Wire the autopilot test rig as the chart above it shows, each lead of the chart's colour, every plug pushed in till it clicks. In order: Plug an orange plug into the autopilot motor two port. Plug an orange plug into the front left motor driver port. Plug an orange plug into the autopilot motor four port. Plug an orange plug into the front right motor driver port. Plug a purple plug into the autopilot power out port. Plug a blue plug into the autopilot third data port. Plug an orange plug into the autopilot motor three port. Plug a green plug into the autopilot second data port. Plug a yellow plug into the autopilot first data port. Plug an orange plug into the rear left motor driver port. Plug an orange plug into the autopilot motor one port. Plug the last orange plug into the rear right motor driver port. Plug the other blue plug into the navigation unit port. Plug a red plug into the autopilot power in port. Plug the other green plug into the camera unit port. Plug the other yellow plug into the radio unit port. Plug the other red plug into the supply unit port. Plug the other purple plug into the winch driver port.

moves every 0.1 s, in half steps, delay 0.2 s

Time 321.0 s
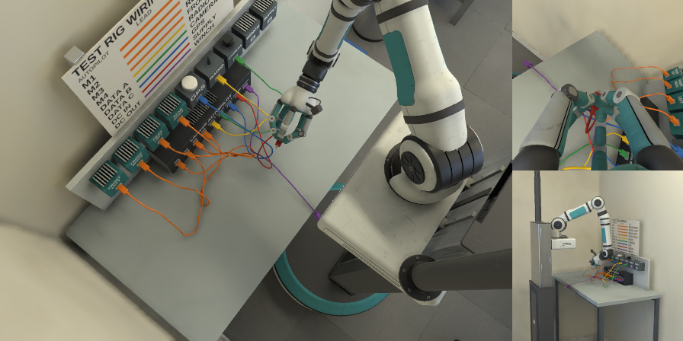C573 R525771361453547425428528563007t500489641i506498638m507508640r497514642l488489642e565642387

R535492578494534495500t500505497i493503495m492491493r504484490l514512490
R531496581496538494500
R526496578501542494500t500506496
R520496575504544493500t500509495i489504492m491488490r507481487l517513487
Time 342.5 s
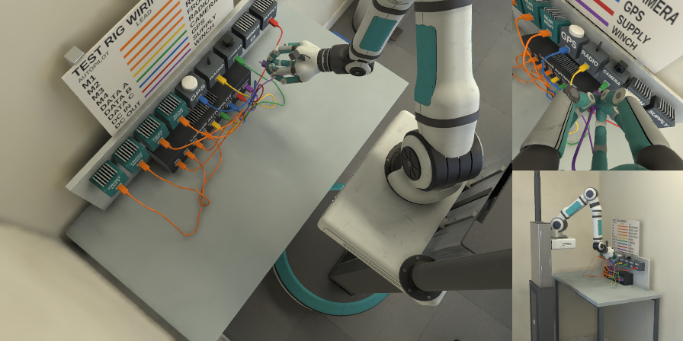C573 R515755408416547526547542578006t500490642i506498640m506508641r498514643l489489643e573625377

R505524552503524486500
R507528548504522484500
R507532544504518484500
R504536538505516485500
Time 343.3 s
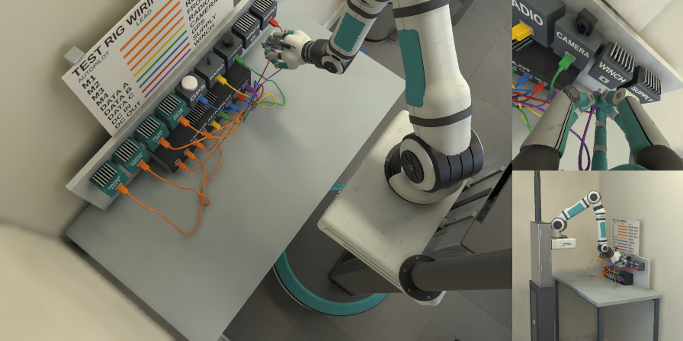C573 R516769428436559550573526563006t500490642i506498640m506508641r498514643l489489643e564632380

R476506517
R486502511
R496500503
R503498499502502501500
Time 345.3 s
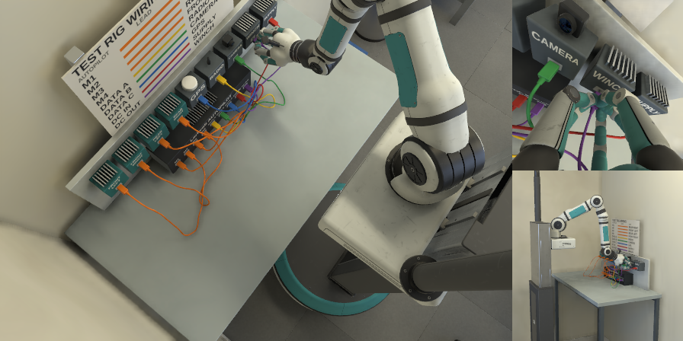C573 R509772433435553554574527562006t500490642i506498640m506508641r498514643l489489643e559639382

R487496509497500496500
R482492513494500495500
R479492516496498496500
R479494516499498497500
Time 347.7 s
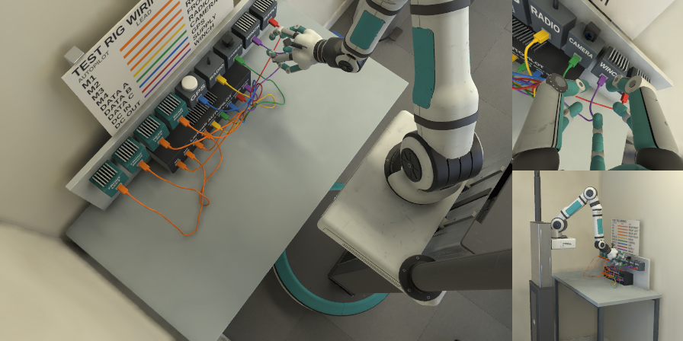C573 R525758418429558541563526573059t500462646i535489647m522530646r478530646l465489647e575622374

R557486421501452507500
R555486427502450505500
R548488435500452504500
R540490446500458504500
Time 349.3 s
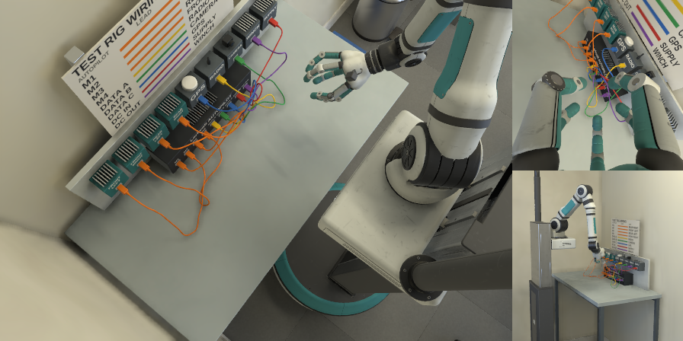C573 R545753389415552489504526596064t500460646i538488647m523532646r476532646l462488647e597621375

hold
hold
hold
hold
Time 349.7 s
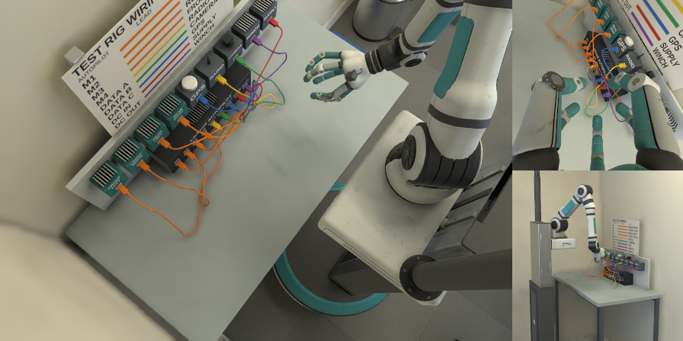C573 R545753389415552489504526596064t500460646i538488647m523532646r476532646l462488647e597621375

done
